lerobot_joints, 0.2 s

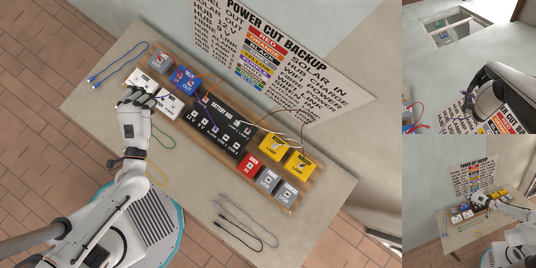R joints -25 -14 138 -34 -50 25, 510 365 390, 66 49 -57, 9 70 71, 0, tips 25 52 155, 26 77 157, 10 64 89, -15 61 80, -31 59 72. Torso joints 487. Base. Camera 529 49 1277, 7 13 -99, 86 -51 0
{"j1.pos": -25.1, "j2.pos": -14.0, "j3.pos": 137.9, "j4.pos": -33.7, "j5.pos": -49.6, "j6.pos": 25.4, "grip.pos": 0, "thumb_x.pos": 24.9, "thumb_y.pos": 52.2, "thumb_z.pos": 154.8, "index_x.pos": 26.1, "index_y.pos": 77.4, "index_z.pos": 156.8, "middle_x.pos": 9.6, "middle_y.pos": 64.4, "middle_z.pos": 88.6, "ring_x.pos": -14.7, "ring_y.pos": 61.3, "ring_z.pos": 79.7, "little_x.pos": -31.1, "little_y.pos": 59.1, "little_z.pos": 72.0, "t1.pos": 487.2, "forward.pos": 0.0, "left.pos": 0.0, "turn_left.pos": 0.0}

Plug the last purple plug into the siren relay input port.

{"j1.pos": -20.1, "j2.pos": -16.5, "j3.pos": 138.4, "j4.pos": -37.3, "j5.pos": -53.2, "j6.pos": 24.1, "grip.pos": 0, "thumb_x.pos": 25.9, "thumb_y.pos": 61.1, "thumb_z.pos": 150.7, "index_x.pos": 27.3, "index_y.pos": 70.5, "index_z.pos": 153.8, "middle_x.pos": 9.5, "middle_y.pos": 64.4, "middle_z.pos": 88.5, "ring_x.pos": -15.0, "ring_y.pos": 61.7, "ring_z.pos": 79.4, "little_x.pos": -30.3, "little_y.pos": 59.1, "little_z.pos": 71.8, "t1.pos": 487.2, "forward.pos": 0.0, "left.pos": 0.0, "turn_left.pos": 0.0}
